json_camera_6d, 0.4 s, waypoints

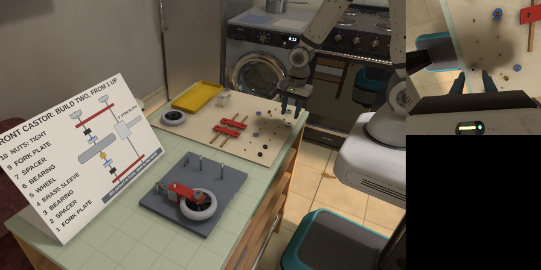R 325 -82 1099, 1 81 59, -79 -35 50, 40. Camera 1453, -1 -81 -59
{"arm": {"position": [0.325, -0.082, 1.099], "rotation": [-0.612, 0.466, -0.639, -0.791, -0.355, 0.499], "gripper": 0.040}}

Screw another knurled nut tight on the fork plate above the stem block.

{"arm": {"position": [0.327, -0.081, 1.105], "rotation": [-0.614, 0.471, -0.634, -0.789, -0.356, 0.500], "gripper": 0.040}}
